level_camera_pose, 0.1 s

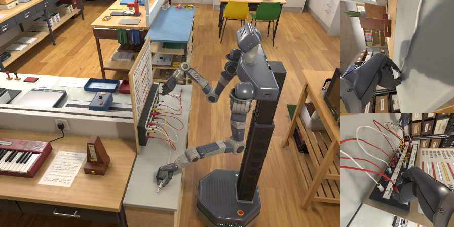R -55 1050 1610, -70 71 9, -14 -1 -99, 9, tips 14 30 124, 15 63 125, 7 44 68, -10 41 60, -22 40 55. L -56 1209 935, -32 70 -64, 94 12 -33, 6, tips 13 -33 123, 15 -64 125, 6 -44 75, -10 -40 66, -22 -39 60. Base. Camera 1222, 0 61 79, 100 1 0
R486762652430571509486499401009t500500500i500500500m500500500r500500500l500500500 L486802484468570436594512467006t500500500i500500500m500500500r500500500l500500500 B500500500

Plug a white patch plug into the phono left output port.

R486762652430571509486500401009i500499500m499500504r500498504l501500504 L486803484468570436594512467009t503502502i499502500
